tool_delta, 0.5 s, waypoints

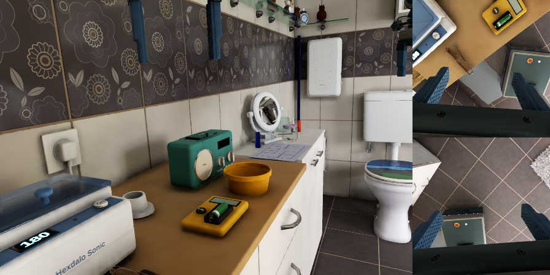R 630 23 896, 0 100 0, 96 0 28, 110. L -34 -35 410, 0 100 0, 95 0 30, 88. Camera 267, -1 20 98, 100 6 0

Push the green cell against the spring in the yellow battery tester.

R501500500500500500500 L548547591495503454483
